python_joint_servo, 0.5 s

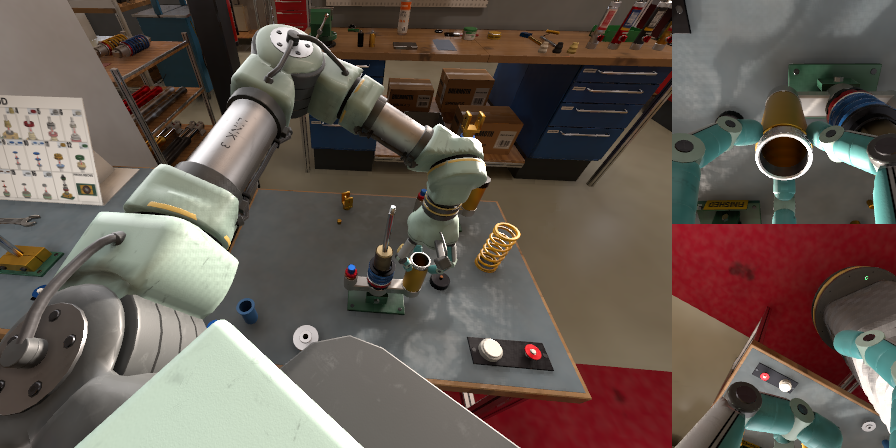R joints 128 72 -93 117 -125 150 43, 336 -382 1129, 0 0 -100, -58 82 0, 71, tips 0 29 103, 44 25 147, -44 26 146. L joints 106 26 -120 105 -102 78 -157, 475 122 890, -1 1 -100, -89 46 1, 38, tips 0 28 146, 25 -12 146, -23 -13 146. Torso joints 330. Base. Head 38 46. Camera 89 48 1370, 55 42 -72, 61 -79 0
right.servo_j([2.229, 1.260, -1.614, 2.046, -2.187, 2.623, 0.755])
right.gripper.move(0.071)
right.move_thumb(0.000, 0.029, 0.103)
right.move_index(0.044, 0.025, 0.147)
right.move_middle(-0.044, 0.026, 0.146)
left.servo_j([1.858, 0.462, -2.087, 1.834, -1.783, 1.353, -2.736])
left.gripper.move(0.038)
left.move_thumb(0.000, 0.028, 0.146)
left.move_index(0.025, -0.012, 0.146)
left.move_middle(-0.023, -0.013, 0.146)
torso.move(0.330)
base.move(0.000, 0.000, 0.000)
head.move(0.656, 0.802)

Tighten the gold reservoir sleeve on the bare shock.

right.move_index(0.045, 0.026, 0.146)
right.move_middle(-0.045, 0.026, 0.146)
left.servo_j([1.848, 0.462, -2.068, 1.835, -1.805, 1.376, -2.444])
left.gripper.move(0.044)
left.move_thumb(0.000, 0.031, 0.147)
left.move_index(0.028, -0.014, 0.146)
left.move_middle(-0.026, -0.014, 0.146)
